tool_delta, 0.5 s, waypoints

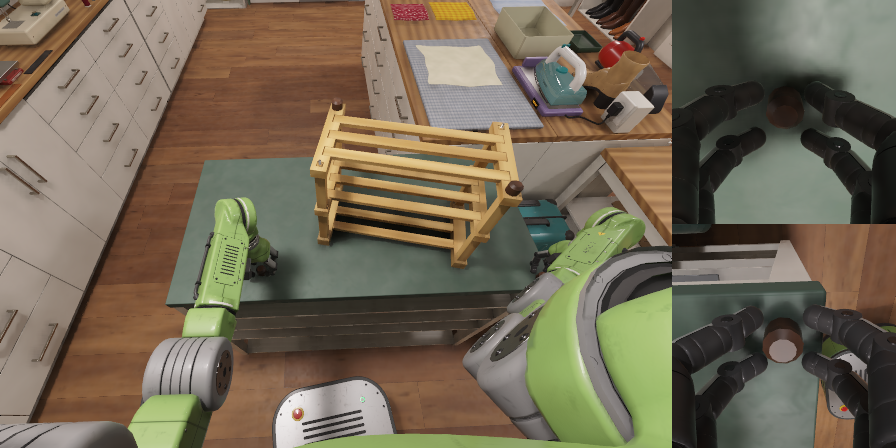R 586 785 334, 0 100 0, 4 0 -100, 25, tips 19 -21 146, 18 21 147, -18 21 146, -18 -20 146. L -215 773 357, 0 100 0, -100 0 -3, 25, tips 19 20 147, 18 -21 146, -18 -21 147, -18 21 147. Base. Camera 801, 0 84 55, 100 0 0

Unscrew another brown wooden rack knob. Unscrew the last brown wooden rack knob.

R499499467500500501499t500500500i500500500m500500500r500500500 L474549374497499565501t500500500i500500500m500500500r500499500
